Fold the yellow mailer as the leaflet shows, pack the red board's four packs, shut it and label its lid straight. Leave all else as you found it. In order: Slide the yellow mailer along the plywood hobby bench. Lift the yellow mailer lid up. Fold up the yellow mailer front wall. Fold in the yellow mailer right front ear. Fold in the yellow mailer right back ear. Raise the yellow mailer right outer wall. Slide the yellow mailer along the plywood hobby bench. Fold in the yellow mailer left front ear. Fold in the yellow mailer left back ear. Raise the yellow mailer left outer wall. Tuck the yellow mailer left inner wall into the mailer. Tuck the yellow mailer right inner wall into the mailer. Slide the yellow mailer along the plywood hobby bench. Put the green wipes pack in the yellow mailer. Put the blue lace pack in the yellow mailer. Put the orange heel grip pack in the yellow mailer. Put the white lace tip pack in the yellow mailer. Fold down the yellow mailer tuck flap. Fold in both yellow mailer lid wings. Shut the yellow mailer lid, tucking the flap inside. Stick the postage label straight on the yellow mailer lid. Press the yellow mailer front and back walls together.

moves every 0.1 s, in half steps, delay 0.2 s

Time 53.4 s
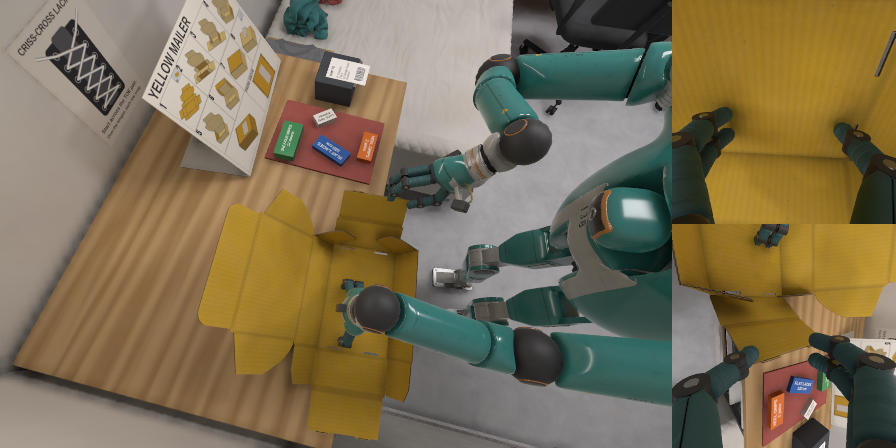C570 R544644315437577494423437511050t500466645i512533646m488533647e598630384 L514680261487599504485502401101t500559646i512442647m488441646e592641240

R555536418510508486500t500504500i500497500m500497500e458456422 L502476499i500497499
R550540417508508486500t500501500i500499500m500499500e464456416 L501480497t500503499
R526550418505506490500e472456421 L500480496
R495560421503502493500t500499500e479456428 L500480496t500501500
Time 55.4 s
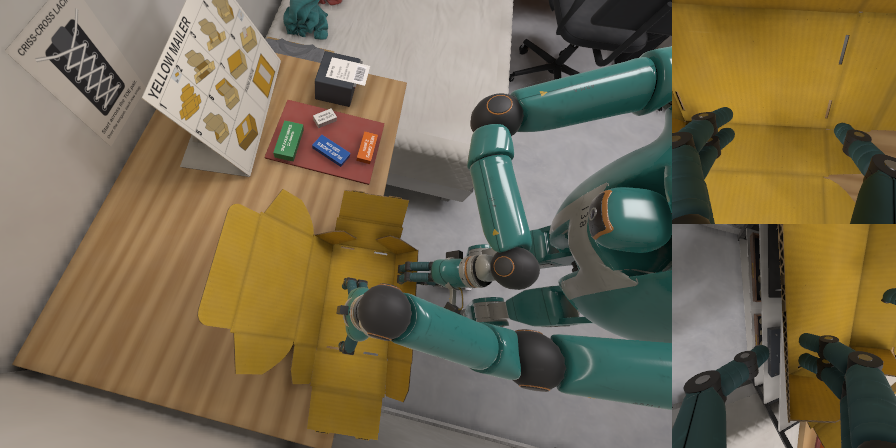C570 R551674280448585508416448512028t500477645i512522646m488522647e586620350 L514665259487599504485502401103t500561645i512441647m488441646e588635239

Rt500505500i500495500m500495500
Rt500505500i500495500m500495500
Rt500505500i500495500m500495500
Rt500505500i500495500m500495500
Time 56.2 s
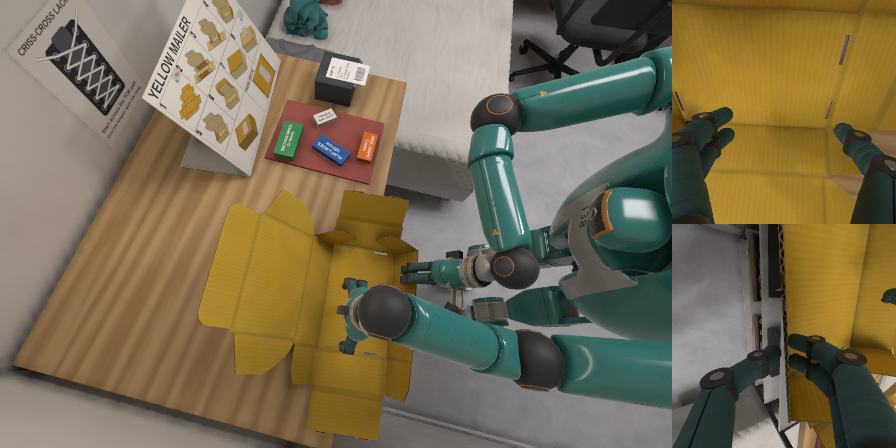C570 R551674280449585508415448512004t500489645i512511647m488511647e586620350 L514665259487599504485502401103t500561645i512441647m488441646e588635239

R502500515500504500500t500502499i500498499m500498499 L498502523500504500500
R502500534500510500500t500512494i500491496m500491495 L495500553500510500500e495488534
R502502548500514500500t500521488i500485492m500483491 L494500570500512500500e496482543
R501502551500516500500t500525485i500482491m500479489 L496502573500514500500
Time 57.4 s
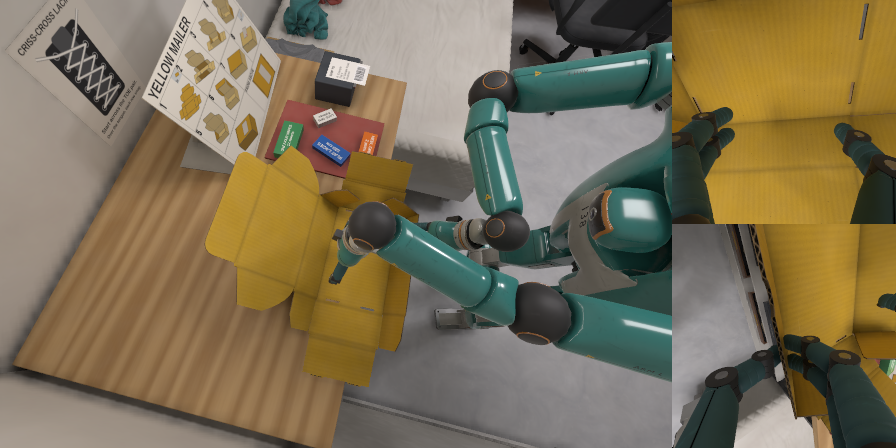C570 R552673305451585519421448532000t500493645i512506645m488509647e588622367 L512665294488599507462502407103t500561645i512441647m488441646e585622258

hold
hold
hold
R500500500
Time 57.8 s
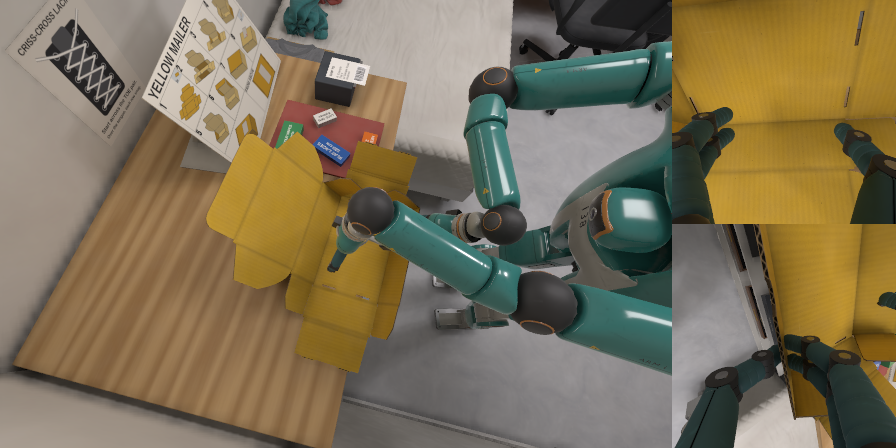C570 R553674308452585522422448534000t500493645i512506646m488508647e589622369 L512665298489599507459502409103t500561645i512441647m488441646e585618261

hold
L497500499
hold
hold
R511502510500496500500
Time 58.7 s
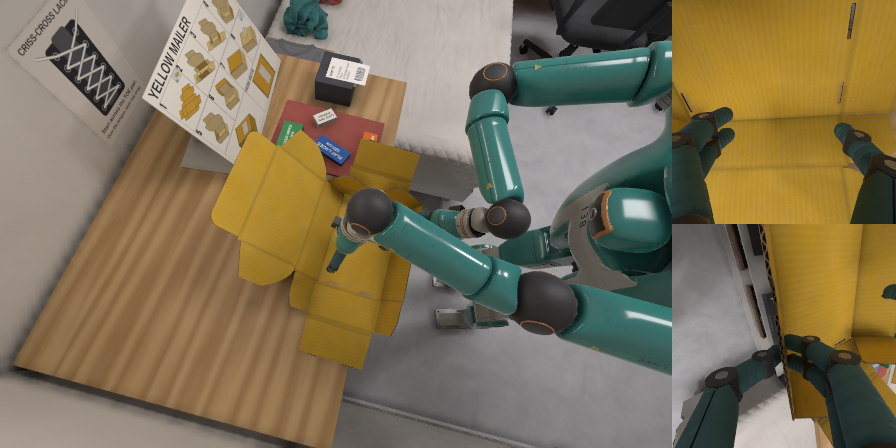C570 R555674310451585520421447531000t500493645i512506646m488508647e590622372 L511665298489599507459502409103t500561645i512441647m488441646e585617261

R500500500
hold
R501500497 L501500497 B501499500
R503500493 L501500494 B502497500
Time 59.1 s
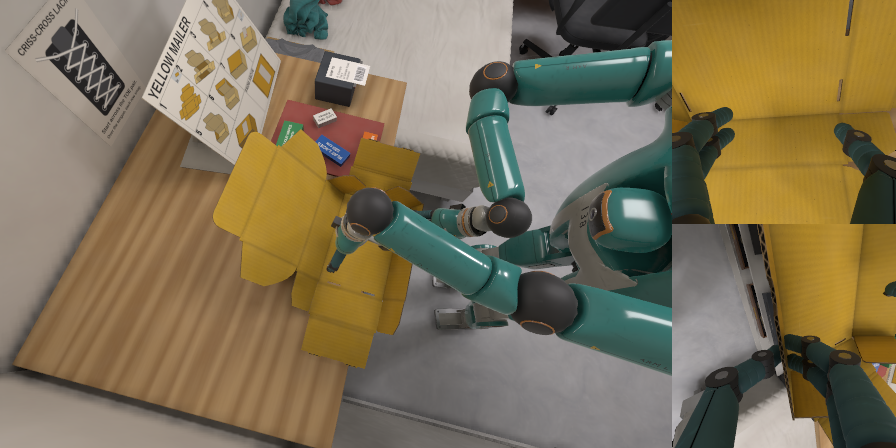C570 R555674311451585520421447531000t500493645i512506646m488508647e590622373 L511665298489599507459502409103t500561645i512441647m488441646e585617261

R504502491 L504500491 B502496500
R504502488 L504502488 B502494500
R507500484e494498487 L507502484 B503493500
R507500481e495496484 L508500483 B504491500
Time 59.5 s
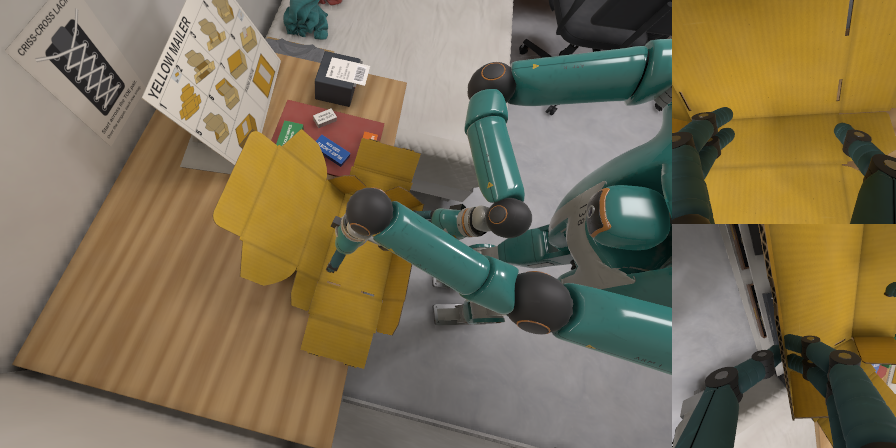C570 R555674310452585520421448531000t500493645i512506646m488508647e589623373 L511665298489599507459502409103t500561645i512441647m488441646e584619261

R506502480 L509500480 B505490500
R508500479 L510500478 B506488500
R510502475t500523486m500477487 L512502474 B506487500
R511502472 L511502472 B506487500
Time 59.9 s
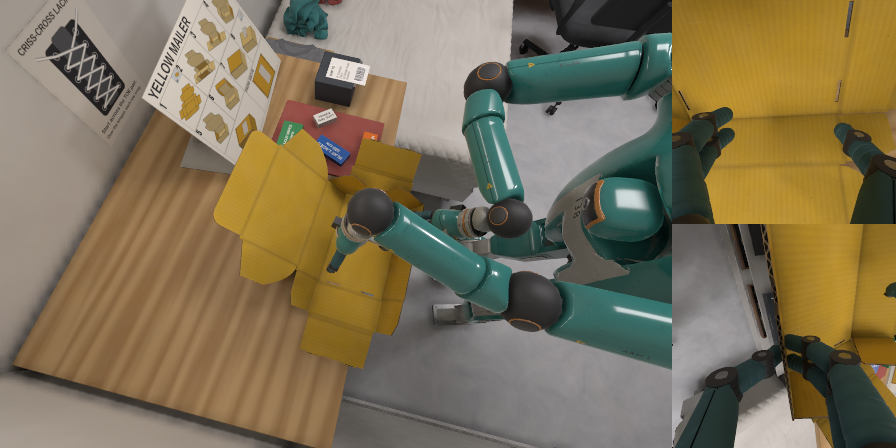C570 R555674310451585520421447531000t500493645i512506646m488508647e587623373 L511665298488599507459502409103t500561645i512441647m488441646e584624262

R511500472 L511500472 B506487499
R513500471 L511500469 B507486499
R513502471 L511500469 B507486500
R513502471 L511500472 B507486500
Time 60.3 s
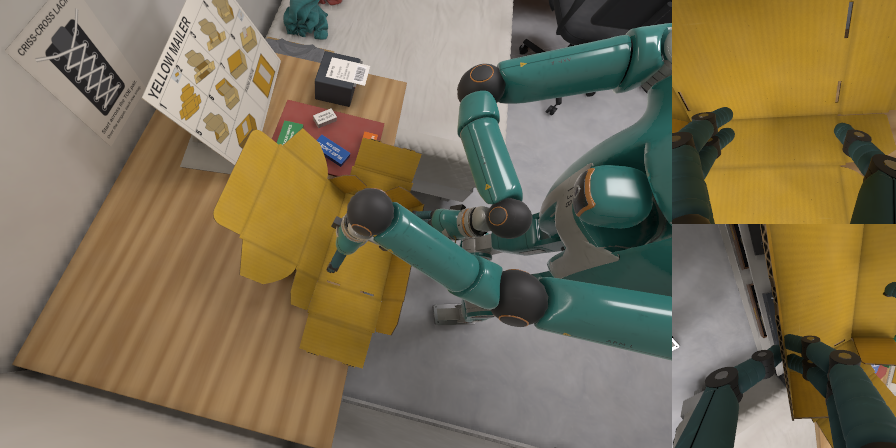C570 R555674310452585520421447531000t500493645i512506646m488508647e584624373 L511665298488599507459502409103t500561645i512441647m488441646e583630264

R513500471 L513500471 B507486500
R511500472 L513500471 B506486500
R509502473 L512500474 B506487500
R510502475e498498478 L510502475 B506488500
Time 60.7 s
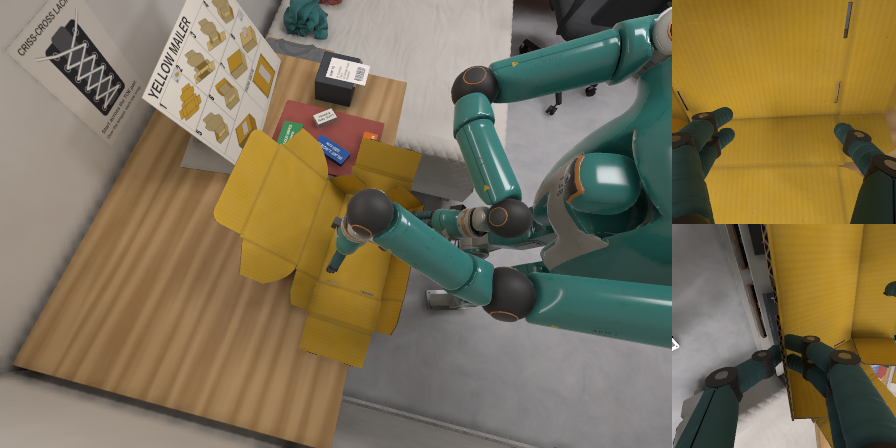C570 R555674310452585520421448531000t500493645i512506646m488508647e581625373 L511665298488599507459502409103t500561645i512441647m488441646e582634267

R510500478 L508502476 B505489500
R508500479 L508502479 B504490500
R507500484 L508498483 B504491499
R506500487 L506498487 B504493499
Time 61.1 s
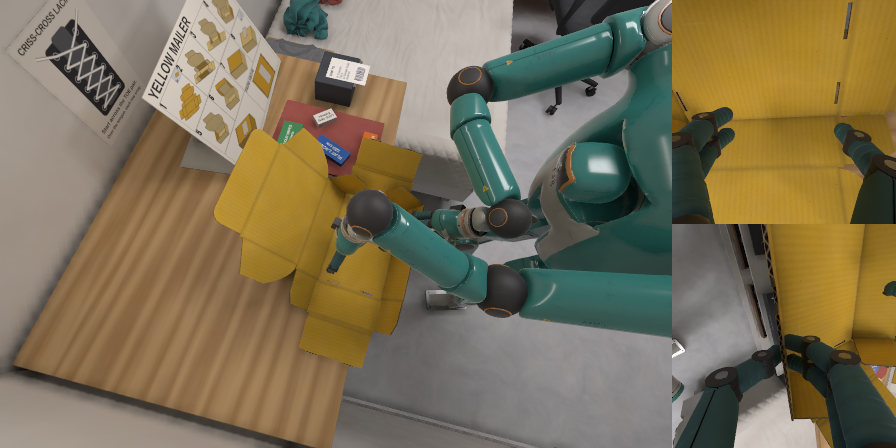C570 R555674310452585520421448531000t500493645i512506646m488508647e578625373 L511666298488599507459502409103t500561645i512441647m488441646e582638268

R504502488 L503500489 B503495500
R502502492 L502502492 B502496500
R501500494 L503500493
R502500499
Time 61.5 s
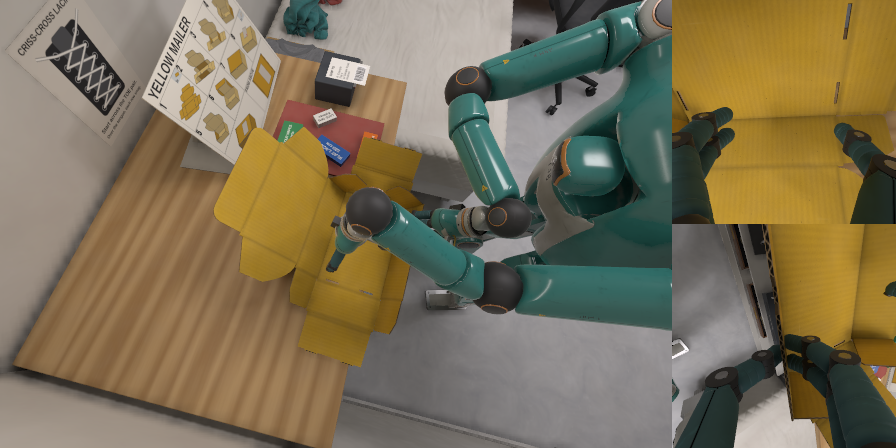C570 R555674310452585520421448532000t500493645i512506646m488508647e577626373 L511665298489599507459502409103t500561645i512441647m488441646e581640270

L500500500
hold
hold
hold
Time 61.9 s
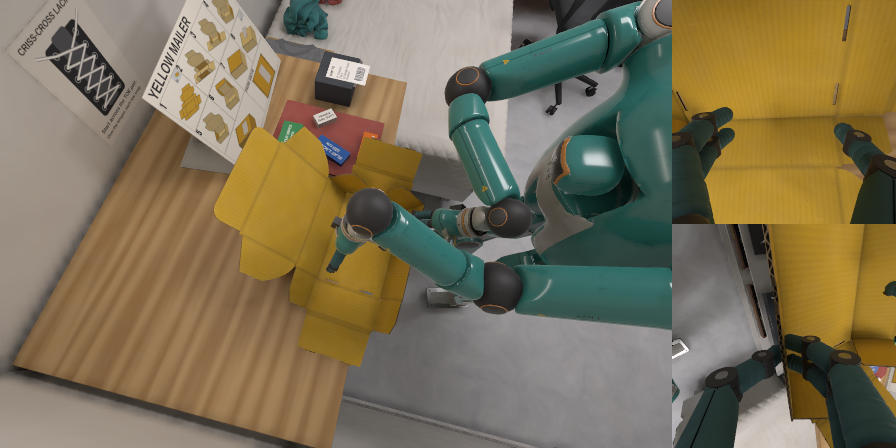C570 R555674310452585520421447532000t500493645i512507646m488508647e577626373 L511665298489599507459502409103t500561645i512441647m488441646e581640270

R500500500t500513493i500491496m500487493 L500500500
Rt500501500i500499500m500499500
Rt500499500i500501500m500501500
Rt500498500i500502500m500502500
Rt500497499i500503499m500503499
Rt500493500i500507500m500507500
Rt500484500i500516500m500515500
Rt500484501i500516501m500515500
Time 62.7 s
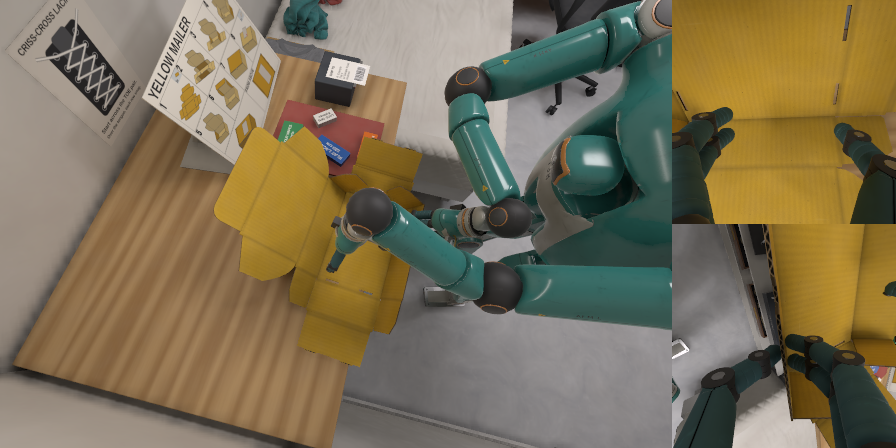C570 R555674310452585520421448532004t500490645i512510646m488511646e577626373 L511665298489599507459502409103t500561645i512441647m488441646e581640270

hold
hold
Rt500498500
hold
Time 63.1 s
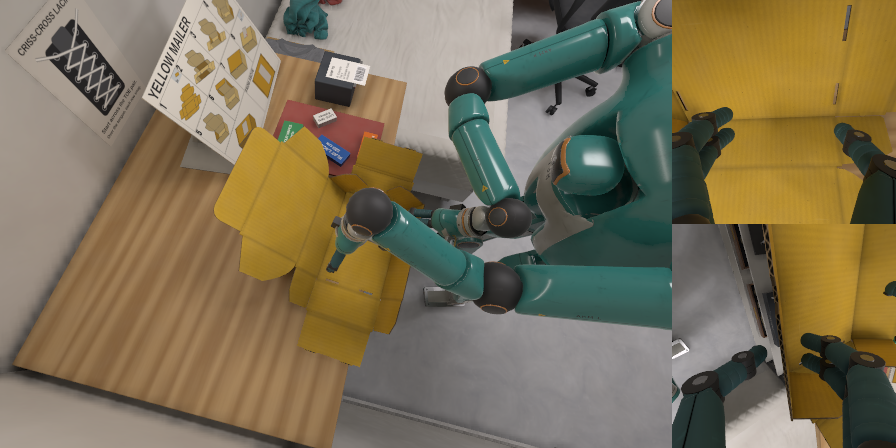C570 R555674310452585520421448532035t500473646i512525647m488526647e577626373 L511665298489599507459502409103t500561645i512441647m488441646e581640270

R510484496500496500500t500497500i500503500m500503500e492482498 L504488491500494500500e493494469
R530448488500492500500t500497500e478444490 L513464471502482499500e477478406
R536430487500484500500t500495500i500505500m500505500e470416490 L522454456503472498500t500497500i500502500m500502500e475464381
R519440493505474497500m500503500e473416503 L528466454503468493500t500491501i500507501m500507501e485466401
R497460502506468491500e477422517 L526480462504468491500t500496500i500501500m500501500e494474426
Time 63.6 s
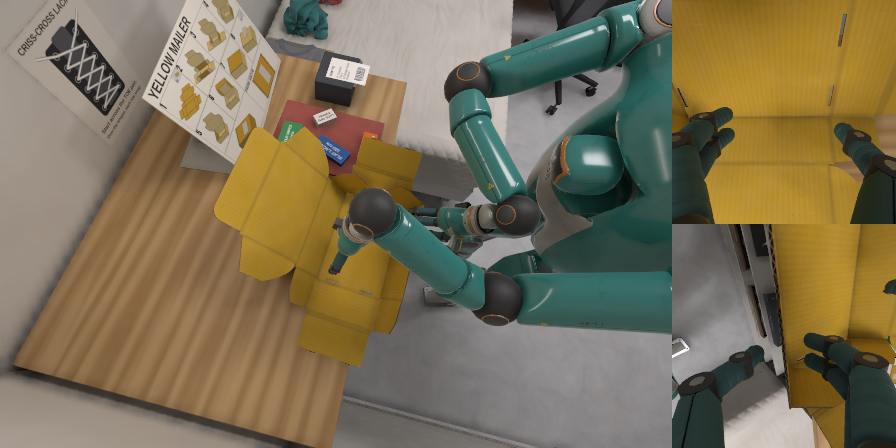C570 R558668309451585519420448529041t500470646i512528647m488529647e575620372 L512661296488599506465502406103t500561645i512441647m488441646e578638261

R482476509507466489500e483426525 L522490467505468490500t500492501i500506501m500507501e499482442
R471484511510466489500t500497500i500504500m500504500e490444530 L521492466506468491500t500502500i500501500m500502500e504486450
R468490508510466489500t500497500e496466531 L521496466505468492500t500499500i500503500m500503500e507490455
R469492510510466489500m500503500 L523498469504470491500t500499499i500503499m500503499e508492460
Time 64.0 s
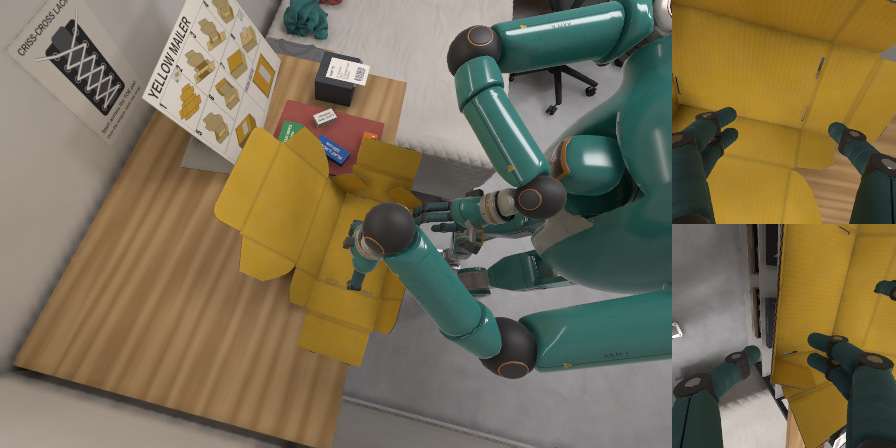C570 R559659309451587511414450508047t500467646i512532647m488532647e570603375 L518656287491599506489505401092t500554646i512445647m488445647e576632243

R468492513508468490500i500501500 L524500471504470491500t500497499i500503499e509494461
R468492513508468490500t500496500i500503500m500503500 L522500472504468491500t500497500i500504500m500504500e510494463
R467492511510466489500i500503500m500503500 L522500472504468491500t500497500i500503500e512496467
R467490511510466489500 L521498470504470491500t500497500i500505500m500504500e512496467
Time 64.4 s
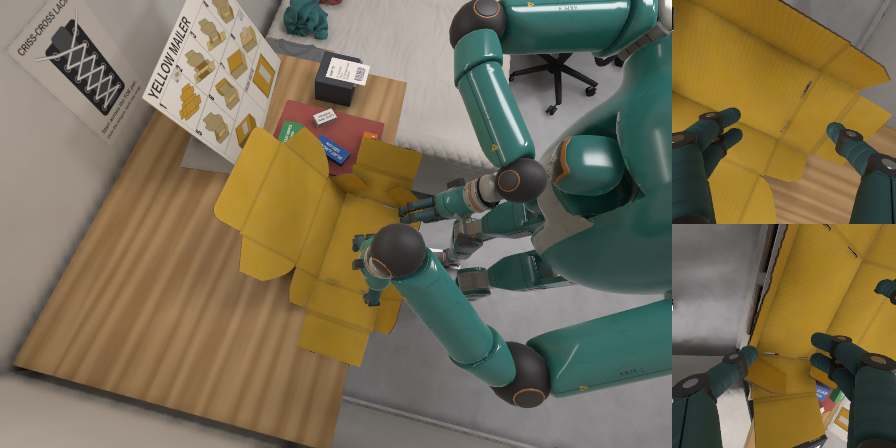C570 R552657311456590506411458482053t500464646i512535647m488535646e569596382 L523656280496600507513508401086t500552645i512449646m488450646e578630234

R467490511508466490500 L521498470505470492500t500497500e515498467
R470492512508466490500t500497500i500504500m500504500 L523502469504468491500t500497500i500504500m500505500e518498465
R470490512508466490500t500497500 L520500468504468491500t500497500i500503500e517492463
R468490513510466489500 L520500468505468492500t500497500i500504500m500505500e518490461
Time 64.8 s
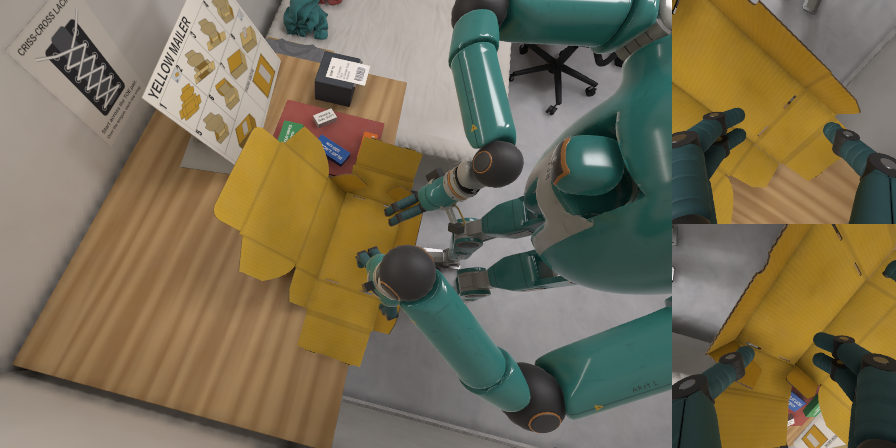C570 R545655314463593502416467457059t500461646i512537647m488537646e570593387 L528656273500600510537509407078t500549645i512454646m488453646e581630226

R467492511510466489500 L523500469505470492500t500497500m500503500e520490457
R466492510508466490500t500496500i500504500m500504500 L523498469504470491500t500497500i500504500m500504500e521486458
R467492511508466490500 L523500469504468491500t500495500e521484458
R467492511508466490500 L521498470504468491500t500495500i500505500m500504500e525480456
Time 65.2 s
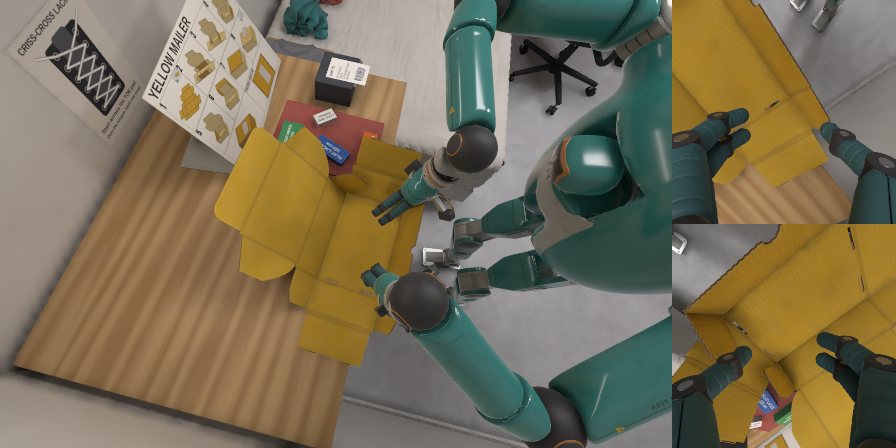C570 R538653316470595499428477435065t500458645i512541647m488541646e570590390 L533655266503599513558509419071t500545645i512458646m488458647e586628217

R469498510510466489500i500501500m500501500 L524500471504470491500t500495500e526482458
R468502508511466491500t500497500i500503500m500503500 L521498470505470492500t500495500i500505500m500505500e528478459
R467512507509466492500t500497500 L521502470505468492500i500503500m500503500e528478459
R466528502508468490500 L521502470504468491500t500490499i500508499m500508499e529476460
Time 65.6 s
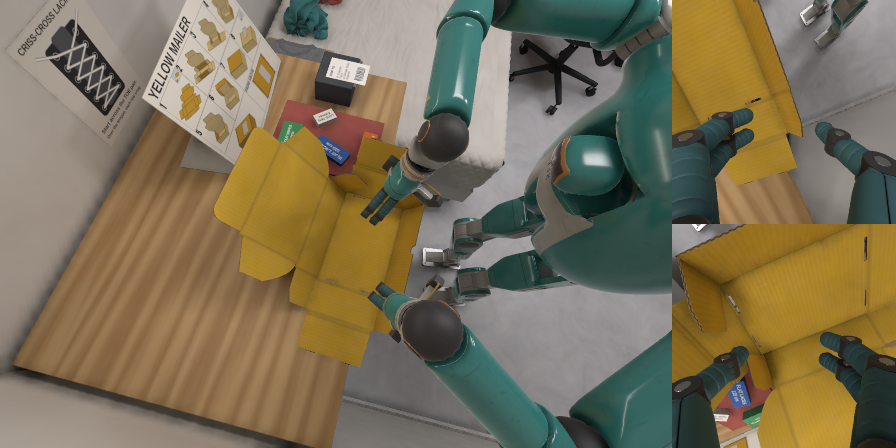C570 R531652318478598499446487417072t500455646i512544647m488544646e570588389 L538655260506598517576506436061t500540645i512462646m488462647e591624208

R469558496506472491500 L520506471504470491500t500499500i500501500m500501500e531476462
R475576487504480495500 L513516475505472492500t500492499i500506499m500507499e529482470
R485592483 L504538481505474492500t500499501i500501501m500501501e523504483
R493586485501498502500 L492552491504480495500t500494499i500504500m500504500
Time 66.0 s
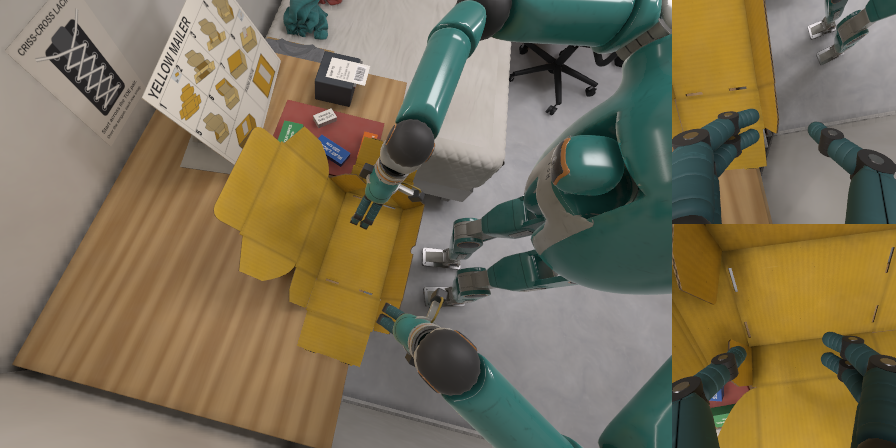C570 R524658319485599500466495406077t500452646i512546647m488546646e569592383 L542656253507597521590503456048t500533645i512468646m488467646e597619199

R497570492 L480564503501490497500t500502501i500500501m500499501
R498552497 L473566510t500502500
R499548498 L472568513m500499500
R497536499 L479556508i500499500
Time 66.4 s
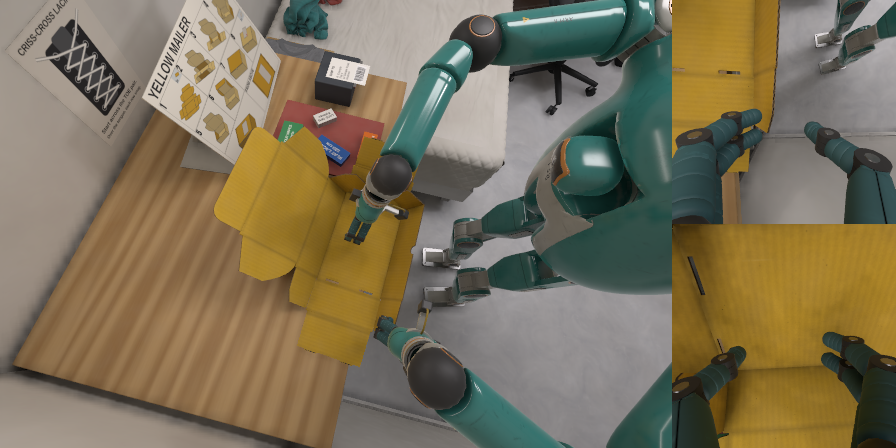C570 R522676316486599501470497405077t500452646i512546647m488546646e570602377 L541667251508597525595500470042t500529645i512470646m488470647e600622199

R499528503i500501500 L490528504
Ri500502501 L496508500
Rt500502501
Ri500503501
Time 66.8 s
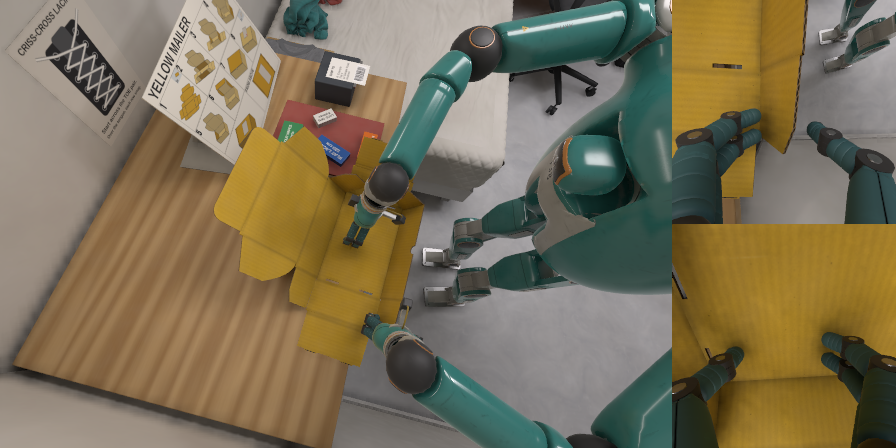C570 R521680315485599501470497405078t500450645i512545646m488546646e571605374 L538677253508597524595500470046t500532645i512469647m488469647e598627203

hold
Rt500503501
L493496500
Rt500503502i500504502 L493494500
hold
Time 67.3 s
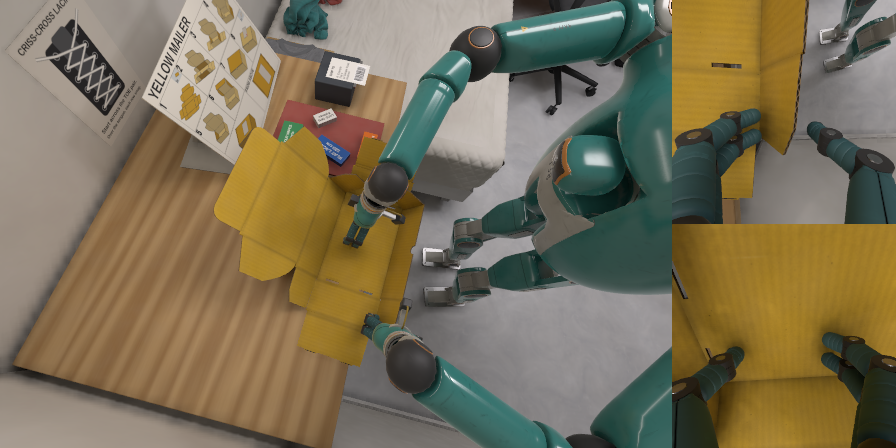C570 R521680315486599502470497405078t500451645i512546646m488546646e571605374 L537678253508597524595500470046t500532645i512469647m488469647e598627203

Rt500503502
Rt500503501
Ri500505501 L493500500
L468502508
Rt500504500 L437504520
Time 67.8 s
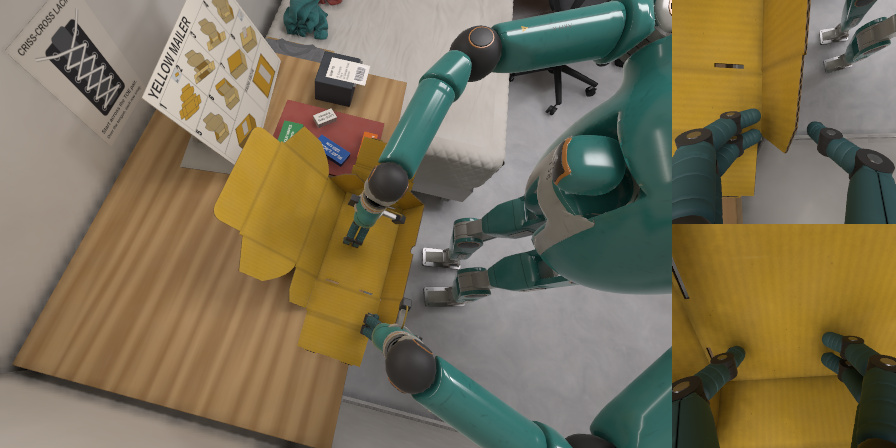C570 R522680315486599502470497405078t500451646i512546647m488546646e570605374 L537677253508597524595500470046t500532645i512469647m488469647e598627203

L420504531
Ri500505501 L420500538501500502500
L431500552
Ri500505501 L444504566
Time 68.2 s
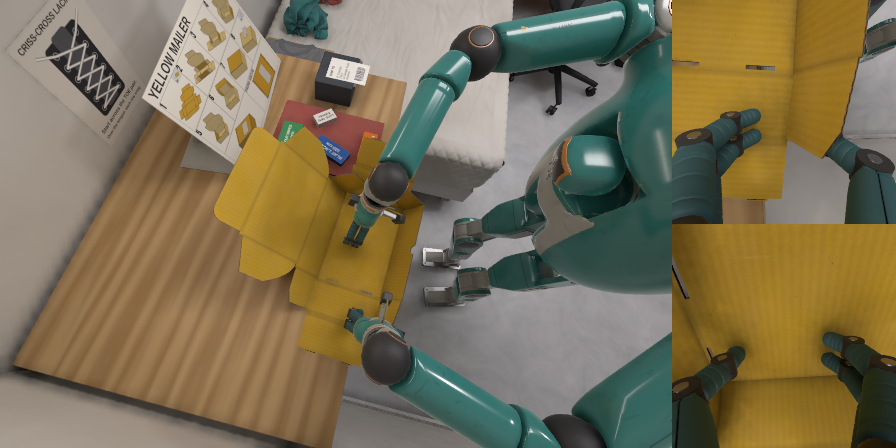C570 R522680316486599501470497405078t500452645i512546646m488546646e570605375 L526678257508597525595499470046t500532645i512469647m488469647e589626211

L468504577
R498528501500500500500 L492502581t500498500
Rt500503501i500506501 L517502572
L537502559
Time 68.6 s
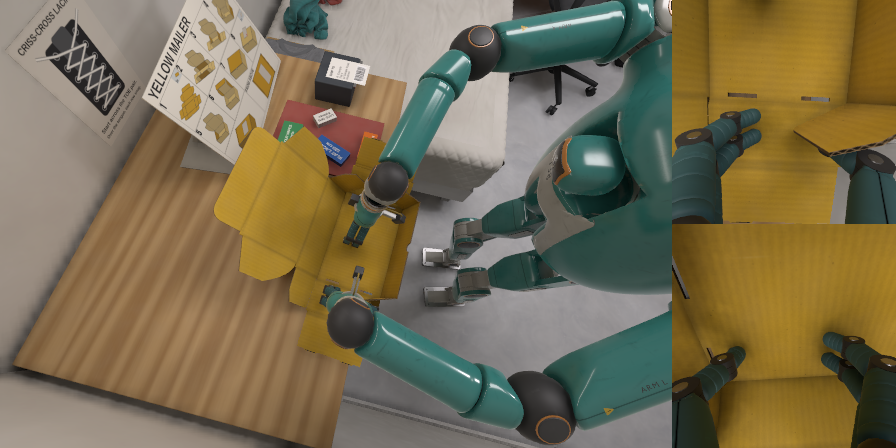C570 R522680316486599501470497405078t500452645i512547646m488546646e570605375 L515678271508596525595500469047t500533645i512469647m488469647e579625226

L549502545
L547500534
Rt500504501 L506476510
L455442488
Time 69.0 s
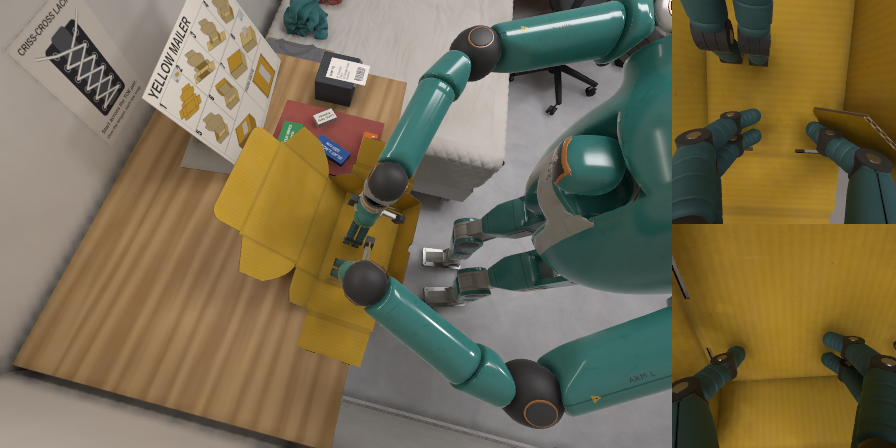C570 R522680316486599501470497405078t500452645i512546646m488546646e570605375 L523678284507597525595501470045t500531645i512469647m488469647e580629228

L438418473t500501501
L449412464t500503500i500498500m500498500
Ri500507501 L443428458502500503500
L428452460504500510500
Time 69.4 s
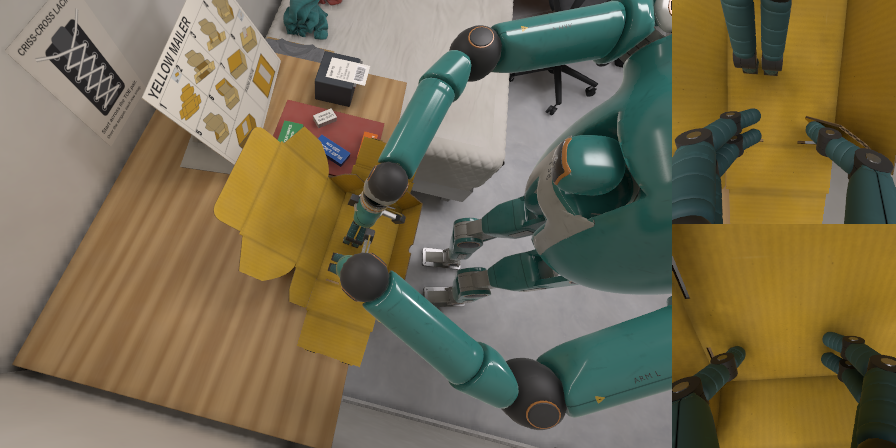C570 R522680316486599501470497405078t500452646i512546646m488546646e570605375 L518667283507597525595501470045t500531645i512469647m488469647e576623229

L412480458504500514500t500503500i500497500m500497500
L404500456504500518500
L406514460506500520500t500504500i500496500m500495500
Ri500507501 L412522465506498520500
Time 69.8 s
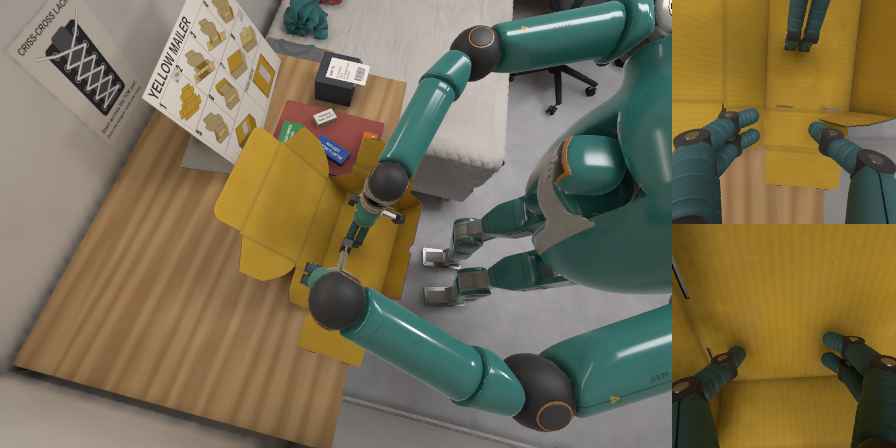C570 R522680316486599502470497405078t500452646i512547646m488546646e570605375 L504655274501596527595507470050t500534645i512467647m488467647e571613232

L436544476502498515500
Ri500508501 L468572494501500509500m500499500
L492588505t500501500
L505590508499500503500t500499500i500501500m500501500
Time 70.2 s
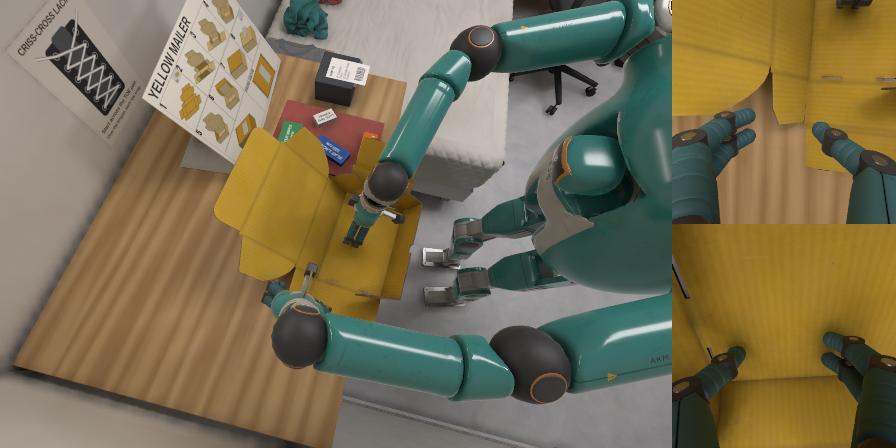C570 R522680316486599502470497405077t500452646i512547647m488546646e570605375 L487660267489594531594520471058t500538645i512463647m488463647e567607242

L525566503499500498500t500495500i500505500m500505500
L550530493499500494500e535546431
L567506486497500488500t500497500i500503500m500503500
L576502490497500483500t500492499i500507499m500506499
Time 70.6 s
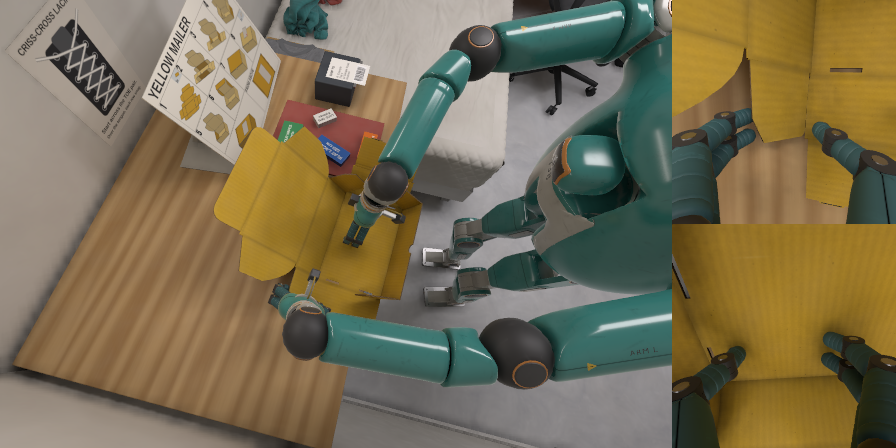C570 R522680316486599501470497405077t500452646i512547647m488546646e570605375 L489676268488594531593521470056t500537645i512464647m488464647e569616242

L578504503496500482500t500486497i500512498m500510498
L574502520495500484500t500501500i500502500m500501500
L564502538497500488500m500497501
Rt500504500 L547502556
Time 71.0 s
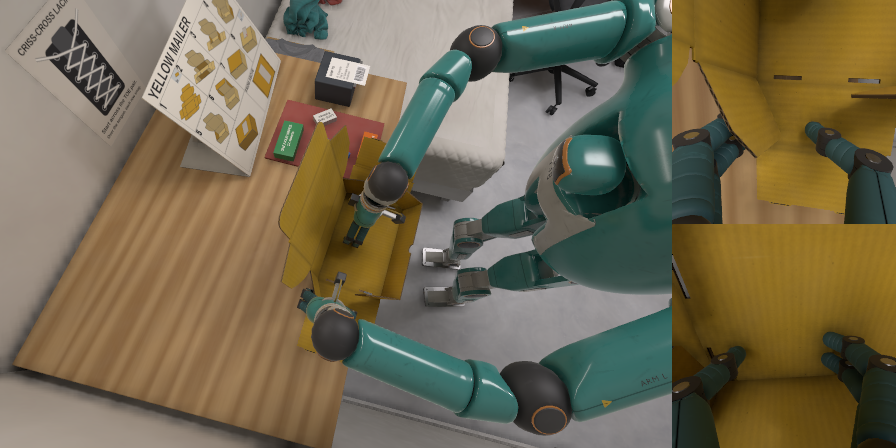C570 R522680316486599501470497405077t500452646i512547647m488546646e571605374 L505677267498596528595511470041t500527644i512468646m488471646e577623227

Ri500509501 L526502568
L508504573502502499500
L491502569502502503500
L479504560501500506500
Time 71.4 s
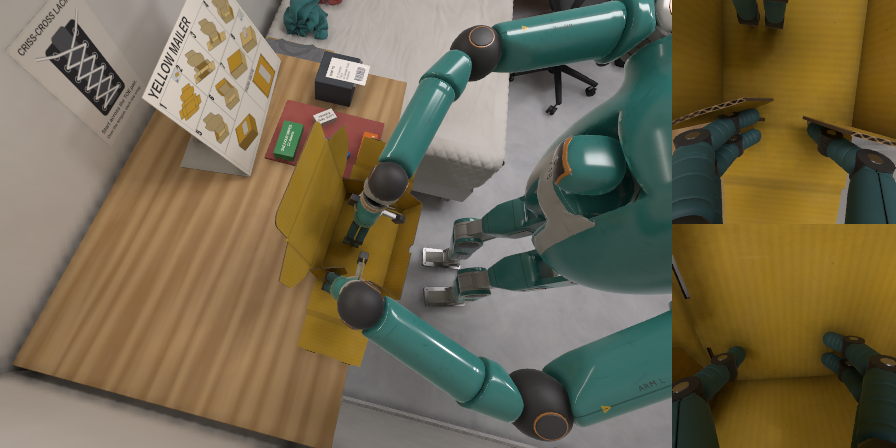C570 R522680316486599501470497405077t500452645i512547647m488546646e571605375 L517677278502596526595506471048t500533645i512468647m488469647e580627226

L478502544
Rt500503501 L488502522501500502500
L493504504
hold
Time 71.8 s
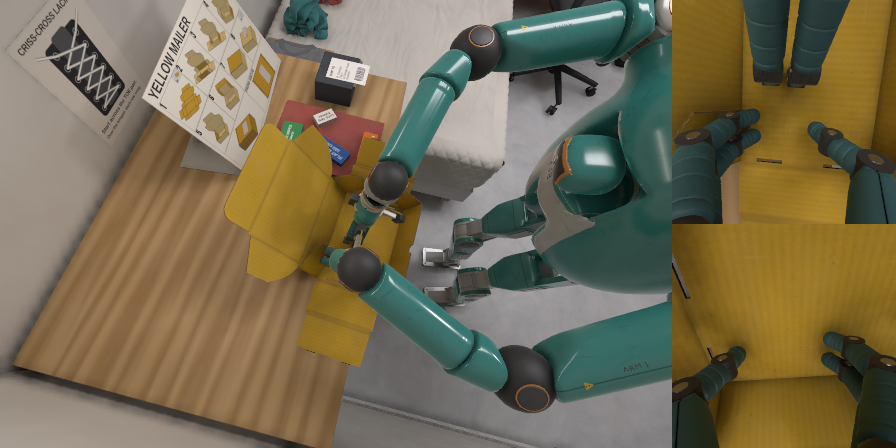C570 R522680316486599501470497405077t500452645i512547647m488546646e571605375 L514677291500596527595509470048t500533645i512468647m488468647e577628234

R500530500
hold
Ri500509500
L497506499
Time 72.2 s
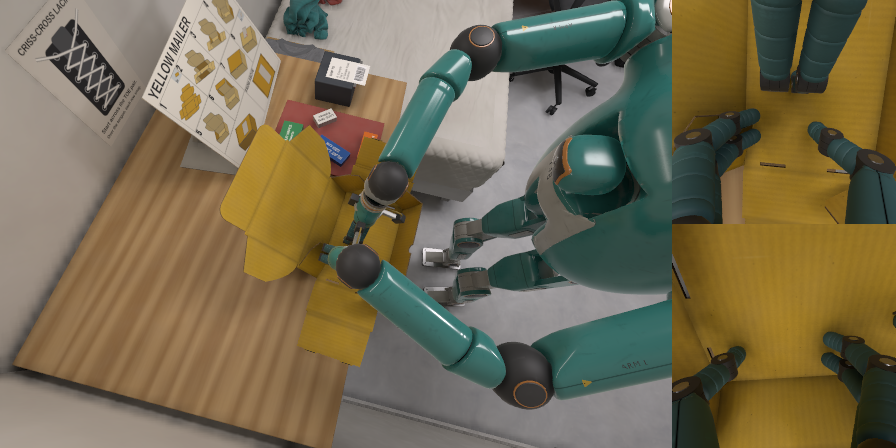C570 R522680316486599501470497405077t500452645i512547647m488546646e571605375 L514677292499596528595510470048t500533645i512468647m488468647e577628235

L497508499
Li500499499
Rt500502501
hold
